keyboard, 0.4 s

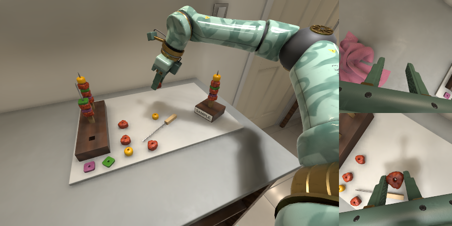R -46 251 488, -39 90 16, 37 0 93, 32. L -548 151 97, -28 90 32, 74 -1 67, 44. Base. Head -37 39. Camera 402, 0 62 78, 100 0 0

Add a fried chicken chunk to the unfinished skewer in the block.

R> a77 r31 s42 e11 x8
